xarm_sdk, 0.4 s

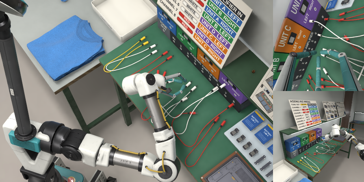R 551 -538 106, 54 -54 -64, -45 45 -77, 14, tips 0 -13 199, 12 7 200, -12 7 199. Base. Camera -341 -786 1829, 41 22 -89, 33 -94 -9
arm.set_servo_cartesian([550.6, -538.2, 105.8, -129.6, -0.2, -134.9])
arm.set_gripper_position(70)
arm.move_thumb(0.0, -13.4, 199.5)
arm.move_index(11.9, 6.9, 199.7)
arm.move_middle(-11.7, 6.9, 199.1)
base.move(0.0, 0.0, 0.0)

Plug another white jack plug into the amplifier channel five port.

arm.set_servo_cartesian([549.1, -448.1, 65.8, -130.0, 0.1, -140.8])
arm.set_gripper_position(71)
arm.move_thumb(0.0, -13.6, 199.8)
arm.move_index(12.1, 7.1, 199.8)
arm.move_middle(-11.8, 6.9, 199.1)
